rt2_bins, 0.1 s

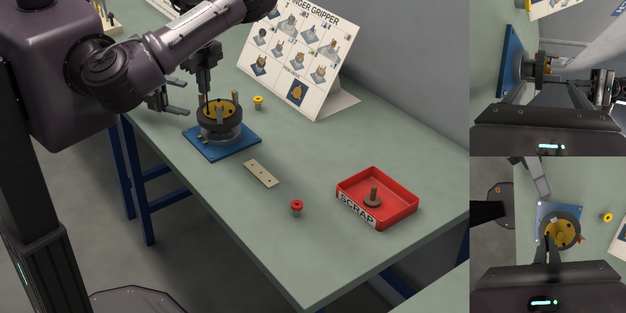R 428 -29 183, 1 0 -100, 100 4 1, 5. L 425 69 107, 34 -94 0, 0 0 100, 86. Base. Camera -347 -1036 963, 51 59 -63, 73 -68 -4

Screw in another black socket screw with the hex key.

0 128 128 128 129 128 114 255 128 128 128 128 128 128 56 128 128 128
